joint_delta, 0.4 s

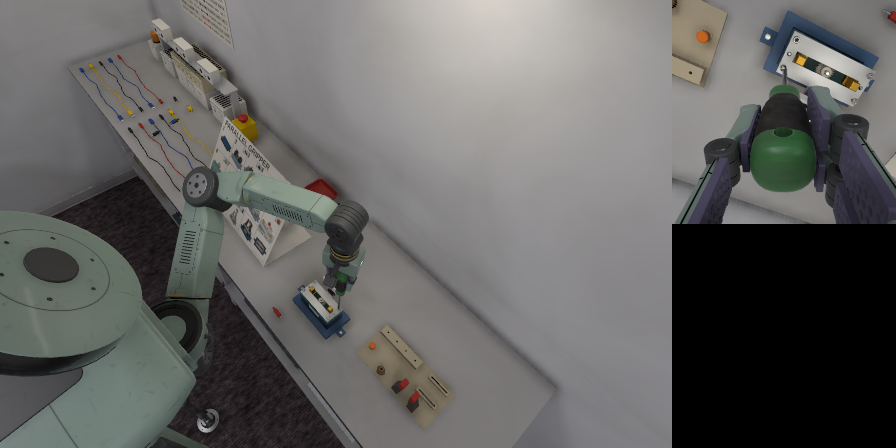R joints -42 116 66 111 57 101 84, 588 -145 242, 0 0 -100, -32 95 0, 31. Torso joints 613. Base. Camera 232 -424 1094, 45 39 -81, 68 -73 3

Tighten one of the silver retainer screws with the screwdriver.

R498503501500498498001470 T499 B500500500
